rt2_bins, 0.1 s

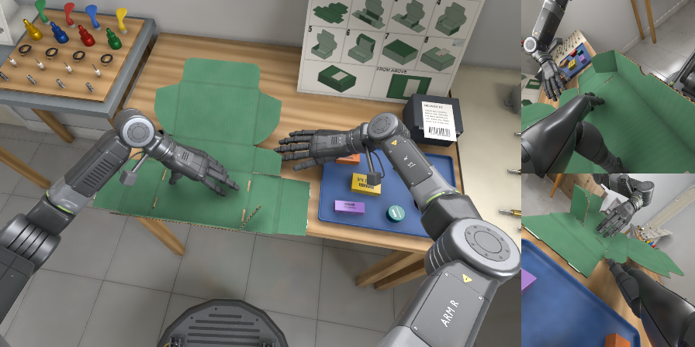R 551 -267 790, 12 16 -98, 8 98 17, 28, tips 56 104 74, 26 141 101, 5 154 102, -18 144 97, -40 123 85. L 464 35 809, -3 5 -100, 15 99 4, 96, tips 14 16 122, 21 -120 117, 5 -151 105, -15 -122 116, -32 -111 98. Base. Camera 134 -151 1528, 46 3 -89, 4 -100 -1

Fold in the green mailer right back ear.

0 125 132 133 129 125 127 179 128 128 128 128 128 128 128 128 128 128 128 128 128 128 128 128 128 128 128 128 128 0 128 128 128 128 128 128 128 128 128 128 128 128 128 128 128 128 128 128
